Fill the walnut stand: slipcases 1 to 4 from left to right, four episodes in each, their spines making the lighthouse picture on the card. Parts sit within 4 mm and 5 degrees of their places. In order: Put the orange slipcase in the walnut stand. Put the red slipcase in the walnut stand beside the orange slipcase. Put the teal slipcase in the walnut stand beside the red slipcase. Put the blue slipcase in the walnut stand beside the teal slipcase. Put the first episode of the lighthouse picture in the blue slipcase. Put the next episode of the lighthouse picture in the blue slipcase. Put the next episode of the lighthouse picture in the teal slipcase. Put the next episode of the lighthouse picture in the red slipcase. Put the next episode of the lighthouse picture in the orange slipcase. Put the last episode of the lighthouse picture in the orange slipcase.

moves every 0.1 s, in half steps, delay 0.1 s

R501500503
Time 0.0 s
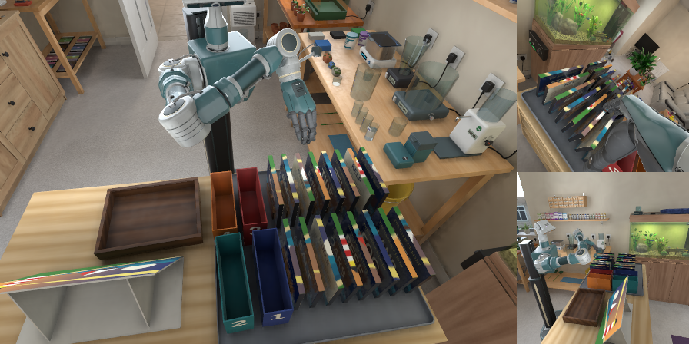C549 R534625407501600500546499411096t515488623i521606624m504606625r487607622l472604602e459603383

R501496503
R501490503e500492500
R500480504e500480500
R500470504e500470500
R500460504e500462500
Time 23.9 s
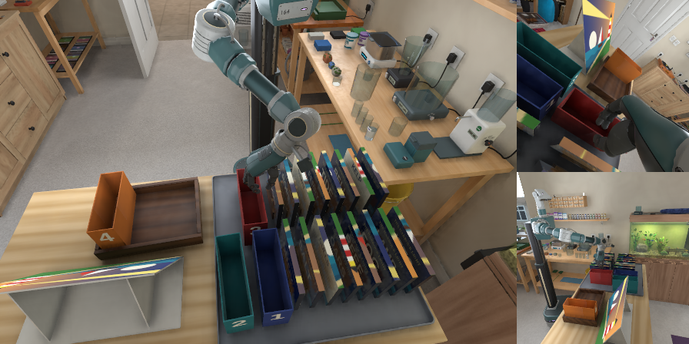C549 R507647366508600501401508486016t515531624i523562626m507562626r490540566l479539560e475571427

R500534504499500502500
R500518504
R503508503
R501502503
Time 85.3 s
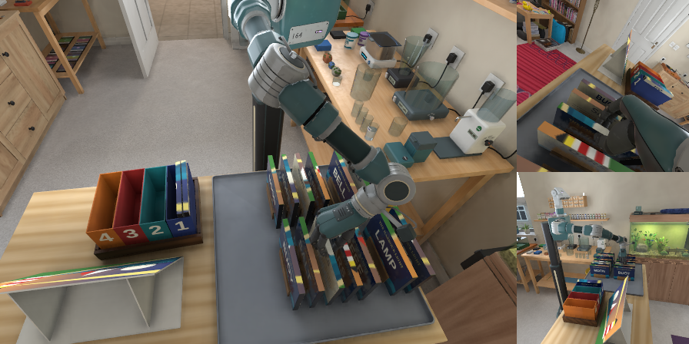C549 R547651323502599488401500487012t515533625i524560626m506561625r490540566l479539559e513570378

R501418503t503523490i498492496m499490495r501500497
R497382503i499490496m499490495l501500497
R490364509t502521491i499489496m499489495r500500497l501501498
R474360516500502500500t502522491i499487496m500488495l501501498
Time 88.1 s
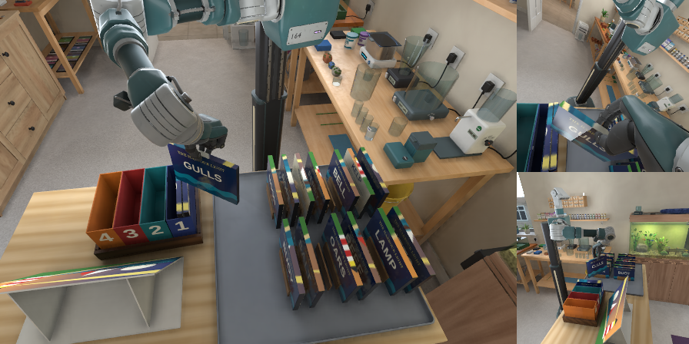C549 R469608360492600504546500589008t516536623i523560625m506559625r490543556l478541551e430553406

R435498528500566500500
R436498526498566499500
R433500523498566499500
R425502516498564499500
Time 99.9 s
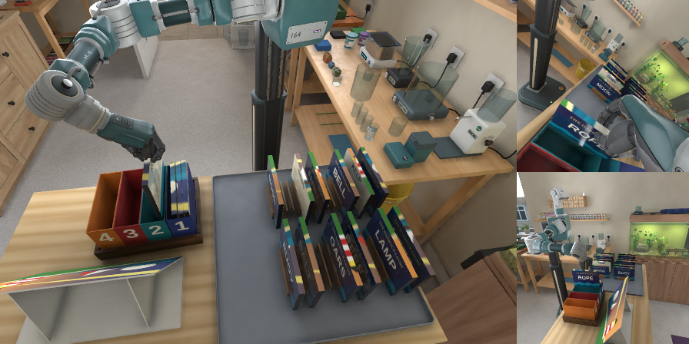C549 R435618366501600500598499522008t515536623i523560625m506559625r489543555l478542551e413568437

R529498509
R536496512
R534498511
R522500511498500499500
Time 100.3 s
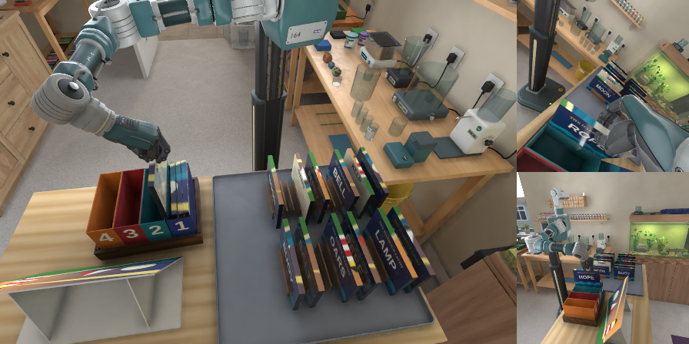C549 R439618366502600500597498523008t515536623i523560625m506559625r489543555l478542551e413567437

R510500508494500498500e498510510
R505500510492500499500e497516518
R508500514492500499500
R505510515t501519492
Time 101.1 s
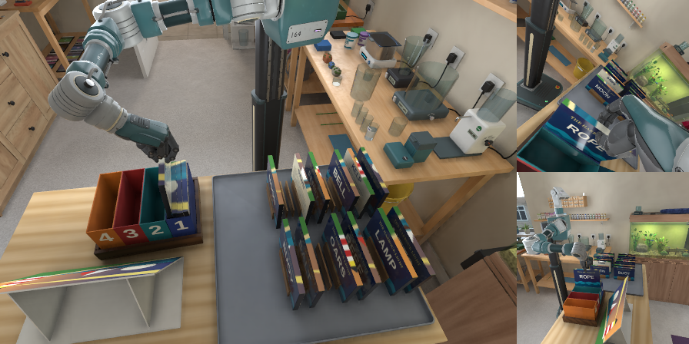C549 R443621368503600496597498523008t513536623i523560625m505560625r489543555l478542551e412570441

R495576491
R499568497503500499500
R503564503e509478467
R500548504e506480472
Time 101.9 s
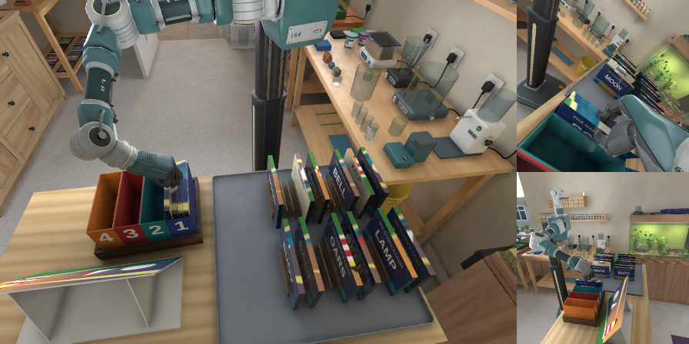C549 R441644366504600501597496523008t514536623i523560625m506559625r489543555l478542551e415564431

R502498501
hold
Rt502511497i499494498m500494498
R504500501t499500500i500499500m500499500
Rt500499500i500501500m500501500
R504496501t500499500i500502500m500502500
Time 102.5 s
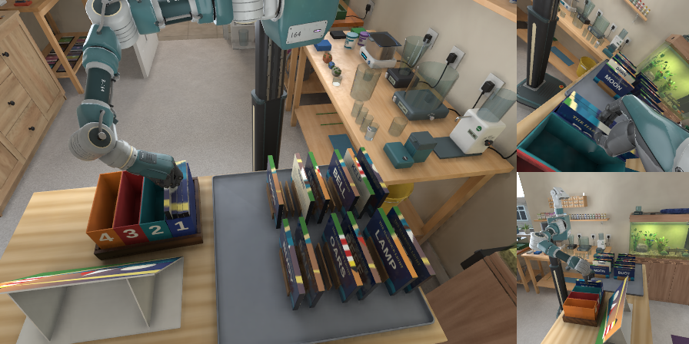C549 R441644366504600501597496523010t514535623i523560625m506559625r489543555l478542551e415564430

R507484503t500499500i500503500m500502500
R519472505t500498500i500503500m500503500
R548470510t500492500i500508500m500508500r500498504l501498502
R588478517502500501500t501491500m500508500l500499503
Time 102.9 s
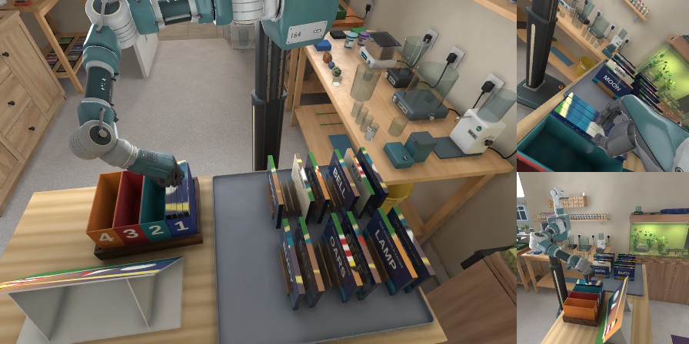C549 R443642366504600501597496523015t514533623i523563625m506562625r489543555l478542551e415564431

R619488521504502501500r500498507l501498506
R632494519506502502500t501497500r500500504l500499504
R635496518507502503500t500499500r500500504
R634498520507502503500t500499501l500500502
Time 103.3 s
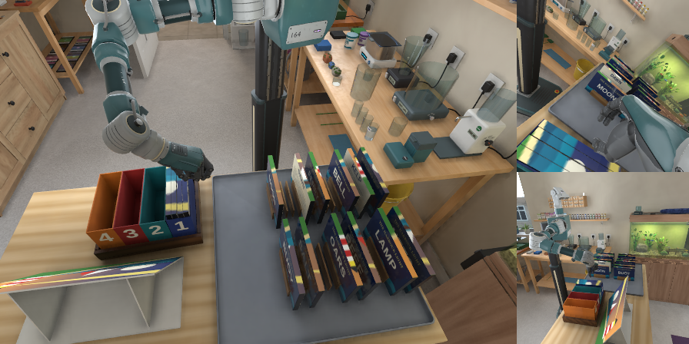C549 R463639369502600503597497522030t515524623i523570625m506570625r490541562l478540556e415563431

R634498520506504500500r500500502
R631498521506504500500r500500502l501500502
R632498519506504502500e538490431
R634498520506502502500r500499501e549486425
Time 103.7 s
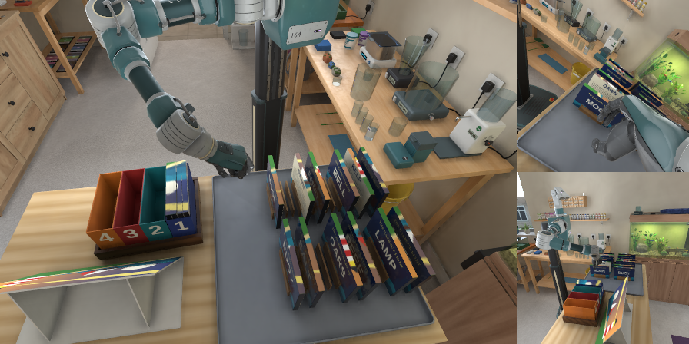C549 R490639373501600508598498520031t515523624i523570625m506570625r490541565l478540558e420562420

R634498520506502502500l500500501
R633500522506504500500
R631500521506504500500
R631500521506504500500
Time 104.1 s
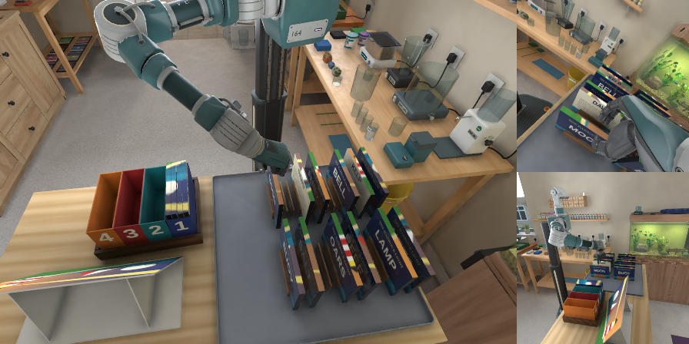C549 R516639376499599513598499518031t515523624i523570625m506570625r490540566l478539559e432560404

R632498519506502502500
R634498520506502502500
R634498520506502502500
R632500519506504500500
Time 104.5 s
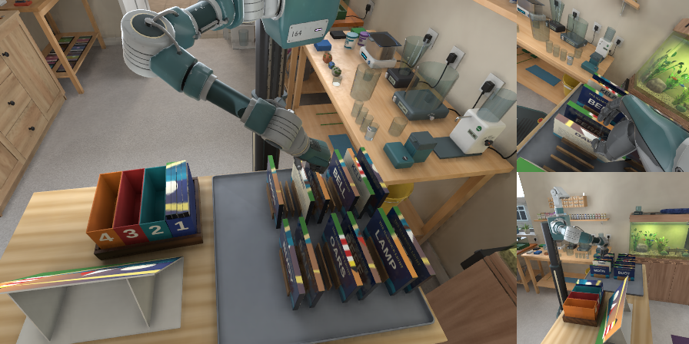C549 R543639380498598518599499517031t515523624i523570625m506570625r490540566l478540560e450560388

R632502519504504500500
R631504521504504500500
R629506521504502501500
R628510520504502501500
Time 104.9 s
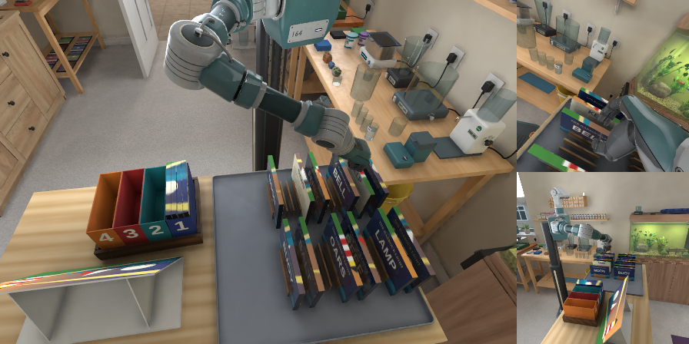C549 R569639383497597523599500514031t515523624i523570625m506570625r490540566l478540560e474560379

R609518517e618494490
R580524516
R544522509
R517512507
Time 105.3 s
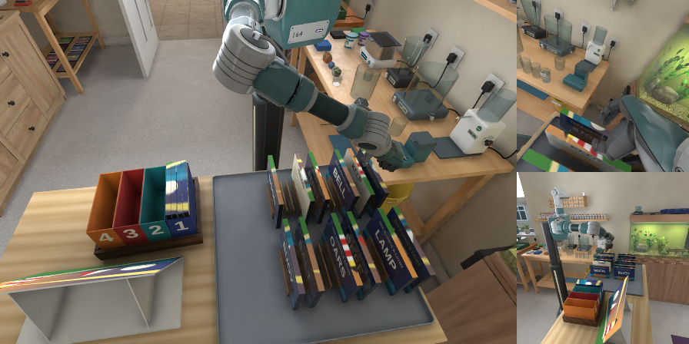C549 R592643386496597525599500514031t515523624i523570625m506570625r490540566l478540560e497560376

hold
hold
R501500503500500500500
hold
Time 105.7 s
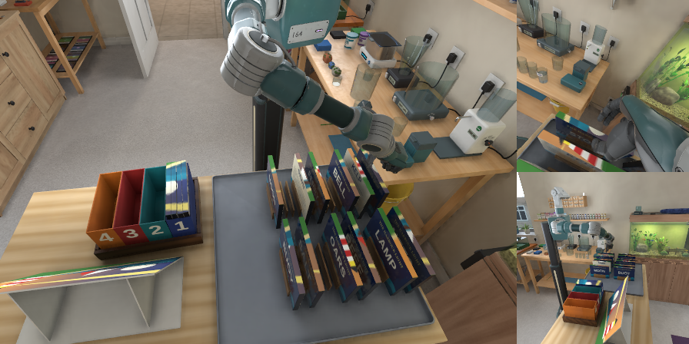C549 R593644387497597525599500514031t515523624i523570625m506570625r490540566l478540560e499561376

hold
R498524506t500503500i500499500m500498500
R497546507t500509500i500493500m500492500
R497542507t500512500i500489500m500489500
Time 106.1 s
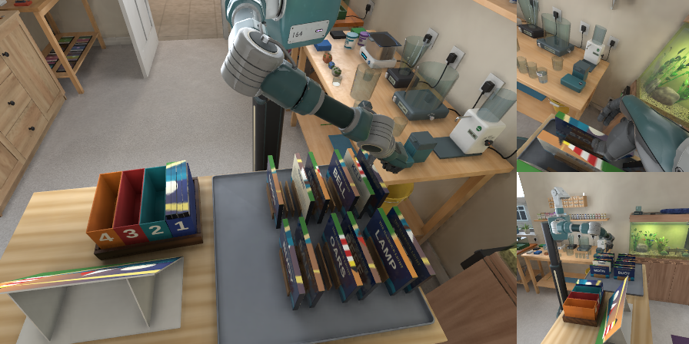C549 R594645387497597525599500514031t515524624i523570625m506570625r490540566l478540560e499562376

R501516503t500510500i500489500m500490500
Rt500505500i500496500m500495500
Rt500501499i500501500m501500500
R501496503t501511496i499497499m500496498r500500499l501500499
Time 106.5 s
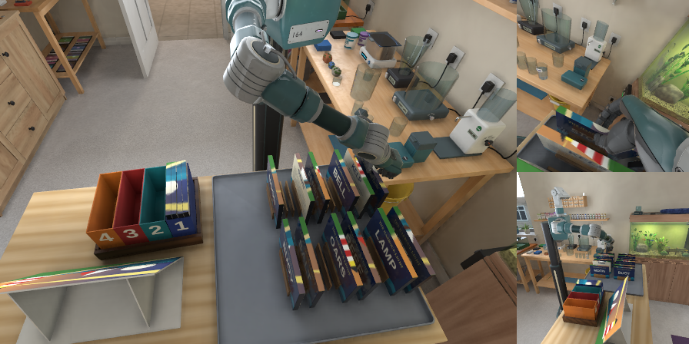C549 R593651387497597525599500514011t515533625i524560625m506560626r490540566l478540560e500566376

R501486503t502519493i499492497m500492496r500500497l501500497
R501454503t502520492i499490496m499490495
R501418503t502520493i499490496m499489495r500500497l501500497
R502384501500502500500r500500497l501500498
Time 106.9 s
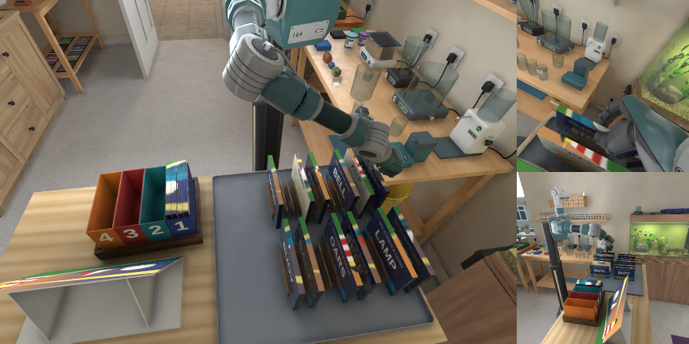C549 R593648387497597525599500514009t515536624i524560625m506560625r490540563l479540557e500563376

R499366502t502520492i498490497l501500498
R486358499r500500497l500500498
R465366497
R425400490t502518493r500501497l500500498
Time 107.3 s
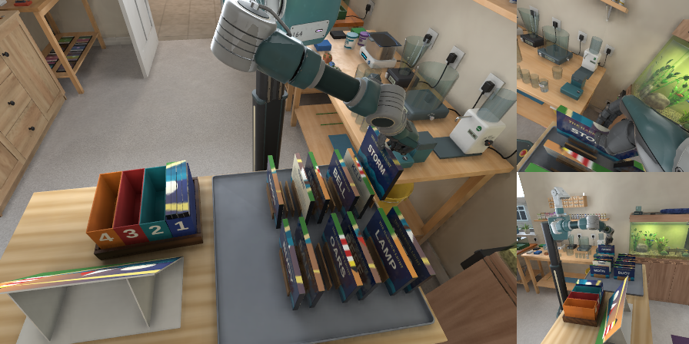C549 R592623387497597525599500513008t515536624i523560625m506560625r490540560l479540555e494547377

R389438487
R367472484t502517494i499491497m500490496r500501498l500501498
R360490484502498501500
R358500483499496502500t502517494r500501499
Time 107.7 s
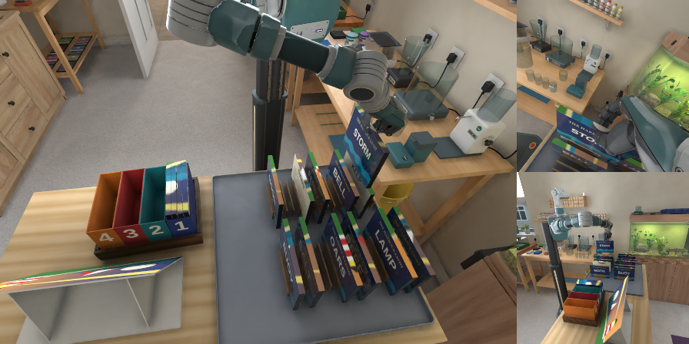C549 R573608384498597525599499513009t515536624i523560625m506559625r490541558l479540552e473540381

R360500484t502516494m499491496l500501499
R360500484i498492497r500501499
R358502483499498502500t502515495r500501499
R357502482r500501499
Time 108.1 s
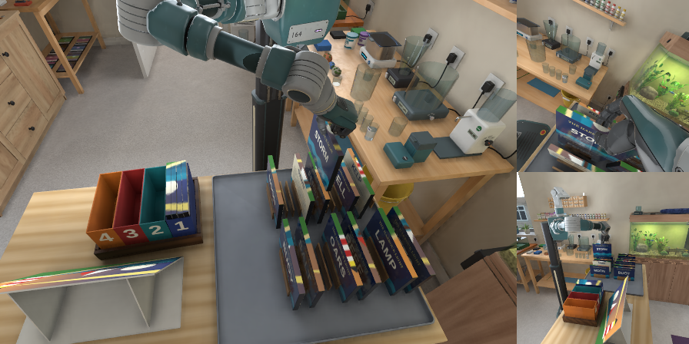C549 R544607381497597524599499514009t515536624i524559625m506559625r490542557l478541551e448545392

R357502482499496502500
R358500483
R359500481499496504500
R357500481
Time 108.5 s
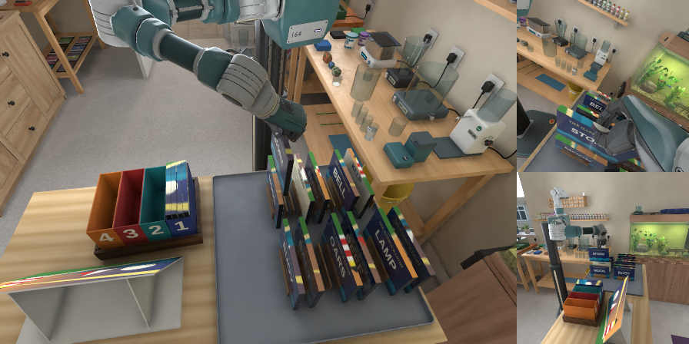C549 R515608377497597523599499516009t515535624i523559625m506559625r490542556l478541551e429553407

R357500482
R357500482499498502500
R357502482
R357500481499496504500
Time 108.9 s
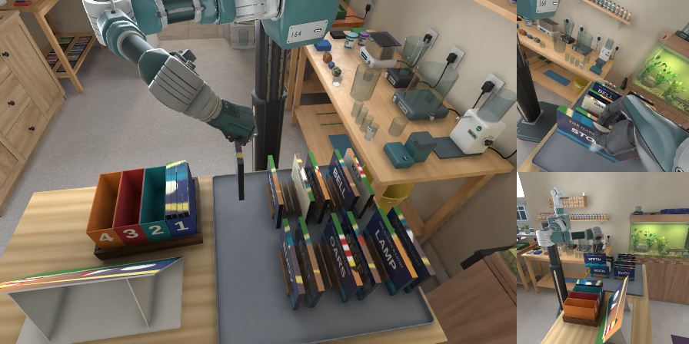C549 R487607373496597522599500517009t515535624i523559625m506559625r490542556l478541551e419559421

R357500482e488520532
R357500482e493516523
R357502482499498502500e497512512
R359504481
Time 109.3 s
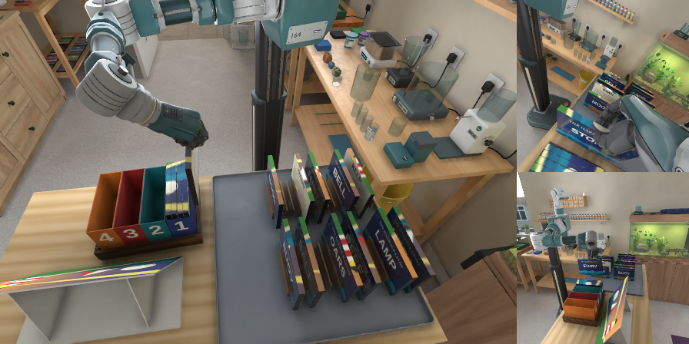C549 R458608369495598521598501518009t515535624i523559625m506559625r490542556l478541551e416564429

R368512485499498502500
R407528491
R449540497499498504500
R483532500t501515495i499493498
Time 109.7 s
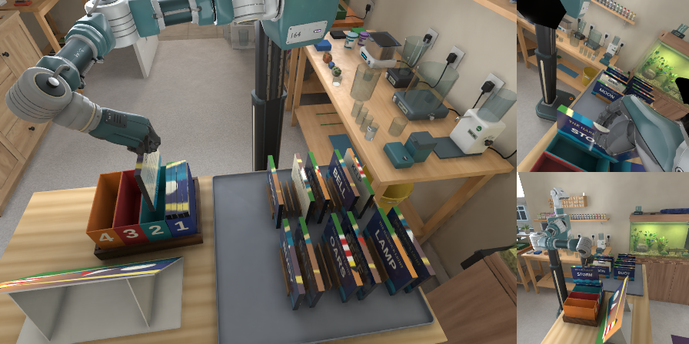C549 R433611366496598520598500519009t515535624i523559625m506559625r490542556l478541551e416563429

R495514502
hold
hold
R501498503
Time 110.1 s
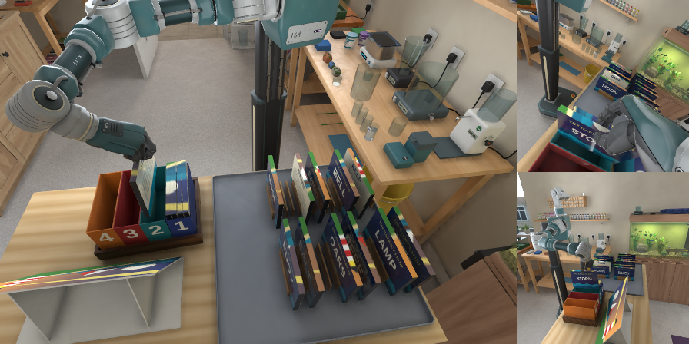C549 R431615366494598520598502519009t515535624i523560625m506559625r490542556l478541551e416563428

R506500502501498498500
R512506503501496496500
R514508503501496496500
R514506503500496496500t500514495
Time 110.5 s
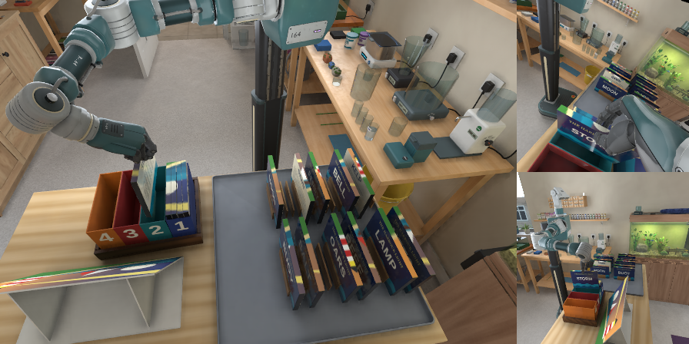C549 R431616365495598520598501521009t515535624i523560625m506559625r490542556l478541551e416563427

R511506504
R506510507
R503516510
R500520511
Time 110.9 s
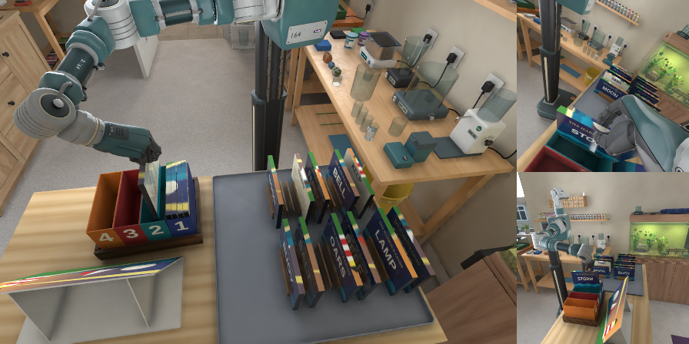C549 R433618365497598520597499522009t515535624i523559625m506559625r490542556l478541551e417563427

R504530506503500499500
R508548497507500498500
R510562491510500497500
R508566490508500497500
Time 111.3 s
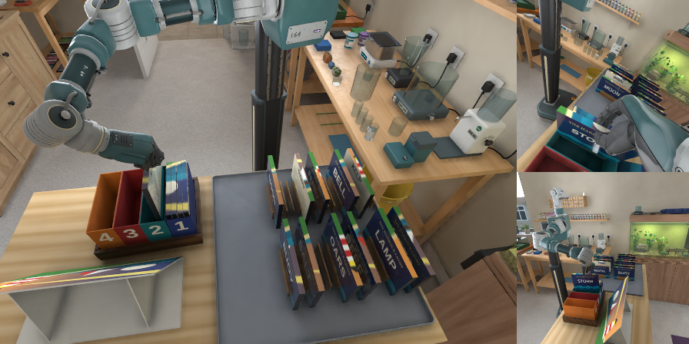C549 R434624366497597522597497522009t514535624i523559625m506559625r490542556l478541551e418562425

R504566495504500495500
R501564503
R500556504
R502538505499500497500e517514479
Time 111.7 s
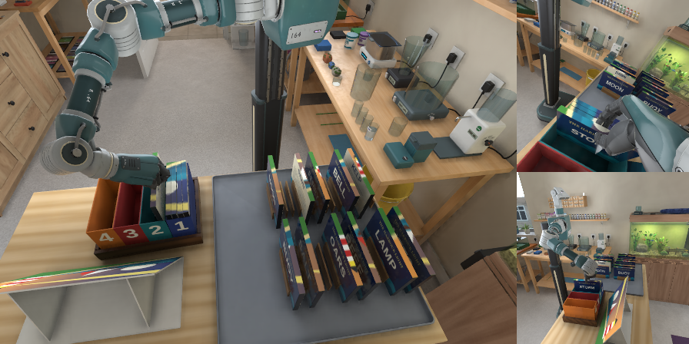C549 R435638364500596527597494522009t515535624i523559625m506559625r490542556l478541551e423562416

R503520503e512514485
hold
hold
hold
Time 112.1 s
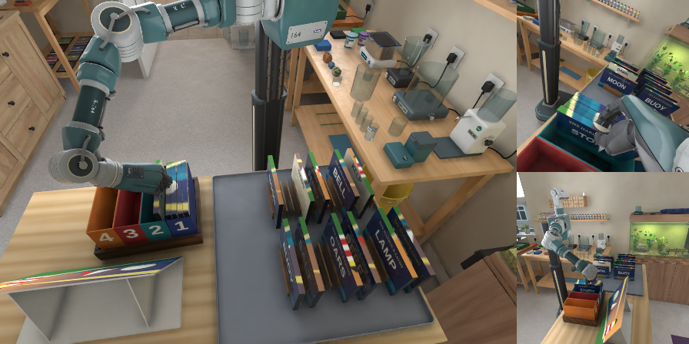C549 R435644364501596527597493522009t515535624i523559625m506559625r490542556l478541551e424564413

hold
R500498504
Rt500511497i500495498m500494497
Rt500504499i500498499m500498499
R503498503t500499500i500501500m500501500
R503496503t500499500i499501500
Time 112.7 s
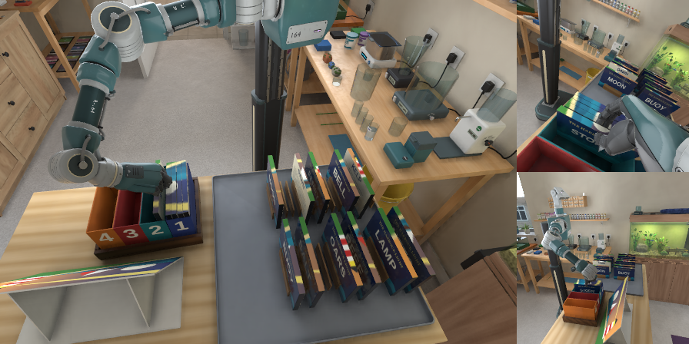C549 R435644364501596526597493522010t515534624i523560625m506559625r490542556l478541551e424564413

R505492504t500498500i500502500m500502500
R513478499t500498500i500503500m500502500
R527468491t500495500i500506500m500506500r500499502l500499501
R562472473496502499500t500491500i500508500m500509500r500498506l501497503
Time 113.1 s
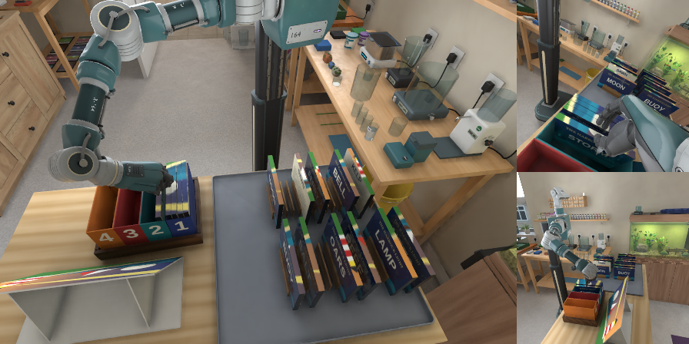C549 R436642363501596526597493522015t514532624i523563625m506562625r490542556l478541551e424563414

R596484458494502500500r500499505l501498505
R619492448491504501500i501504500r500499503
R623494445489504502500r500500502l500500502
R622496447487506501500r500500502l500500502
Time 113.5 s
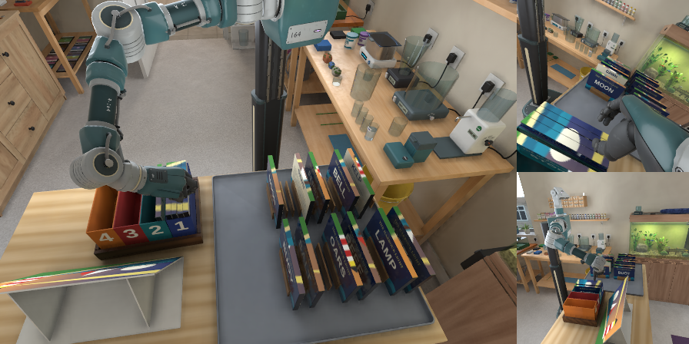C549 R455639354501597522598494521031t514524624i523570625m506570625r490541561l479539556e426563410

R621498449487504501500t501500500r500500502
R622498447487504499500r500500502
R622500447487504499500r500500502l500500502e556494445
R623500445487506501500r500500502e559496448
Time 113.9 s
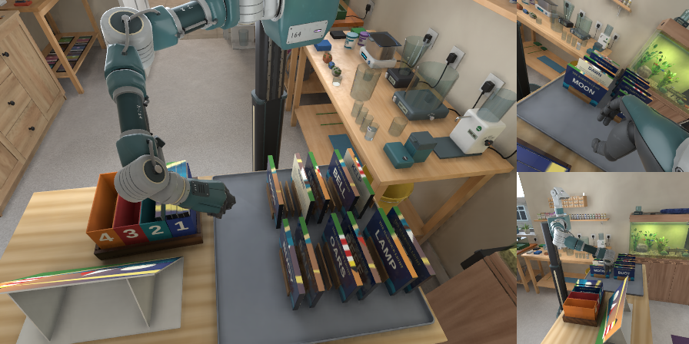C549 R479638342501599514598496518032t515523624i524570625m506570625r490541564l478539557e434562401

R620500446487506501500r500500502e565498448
R620502446487506501500l501500501
R620504446487504501500
R619512448487504501500
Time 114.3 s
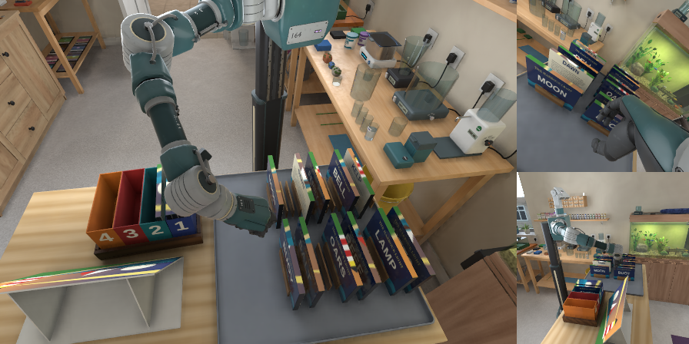C549 R503639330500600506599499515032t515523624i524570625m506570625r490541566l479539559e447562391

R611518451489504500500
R582530466
R551534479496500500500
R523524492
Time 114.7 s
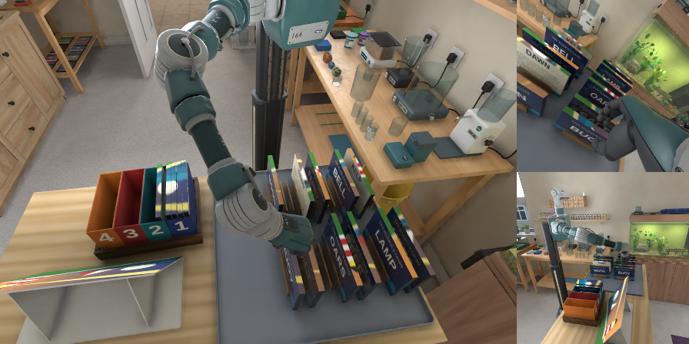C549 R523644321500600502599500513032t515523624i524570625m506570625r490541566l479539559e464565382

hold
hold
hold
hold
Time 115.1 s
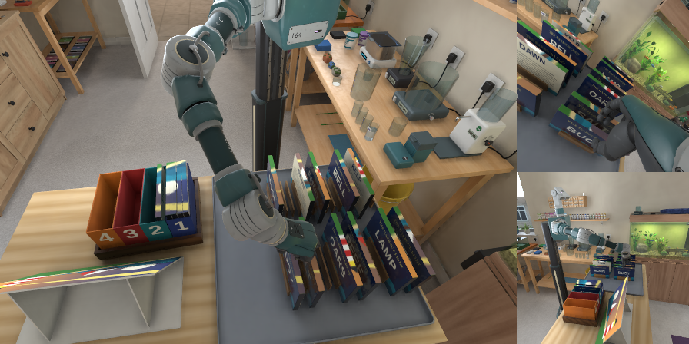C549 R524646320500600500599500513032t515523624i524570625m506570625r490541566l479539559e467567381

R504518501t500505500i500495500m500494500
R504536500t500511500i500489500m500489500
R504532501t500511500i500488500m500488500
R501510503498500499500t500503499i499499499m500498499
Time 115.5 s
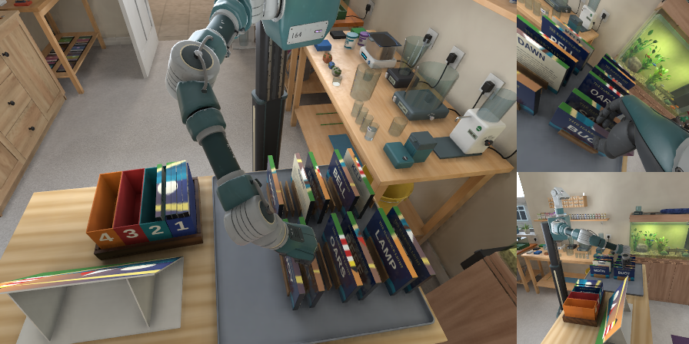C549 R525650319500600500599500513017t515530624i524563625m506563626r490541566l479539559e469570380

R500498504t501511496i499495498m500494497r500500498l500500499
Rt502521492i498491496m499490495r500500497l500500497
R501494503t503526490i498487496m499487494
R503484503r500500497l501500497
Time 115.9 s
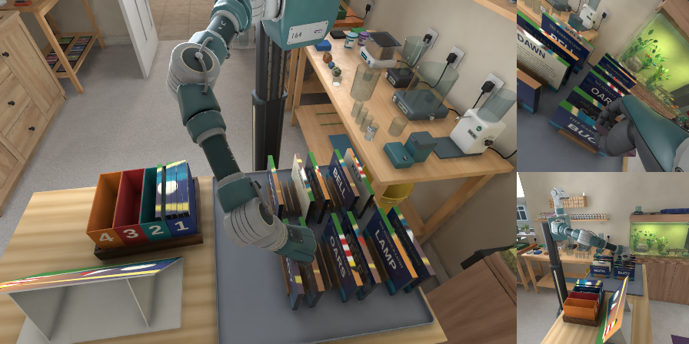C549 R525651319500600500599500513009t516535623i523560624m506559624r490541564l479539557e469571380

R501454503r500500497l501501497
R499420504
R491386505t502523490r499500497l500500498
R481370510l500500498
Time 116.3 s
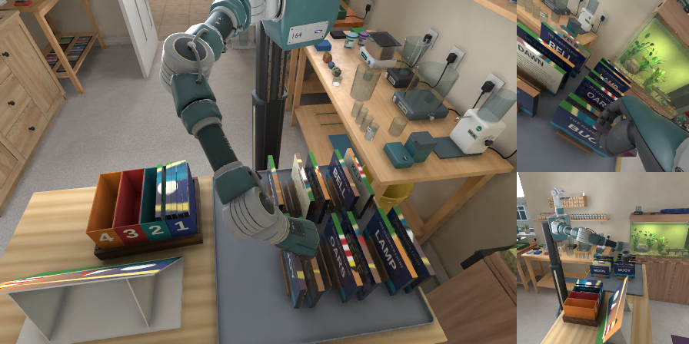C549 R525640319500600500599500513008t516536623i523560625m506559624r491541561l479540554e467566381

R457370516t502522491m500488495r500501497
R434384521e441444531
R407408528t502521491r500501498l500501499
R389428532
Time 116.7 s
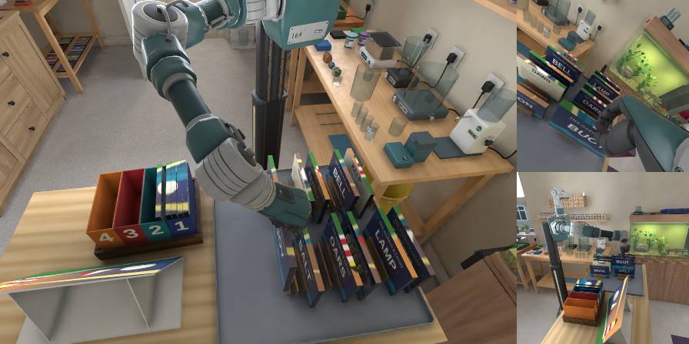C549 R515616322500600499599500513008t516536623i523560625m507559625r490541558l479540552e456554386

R376456537t502520492i499489496m499489495r499501499l500501499
R371472540t501519492i499490496l500501499
R368488541499498502500r500501499
R368494541499496502500t501519493i498490497r500501499
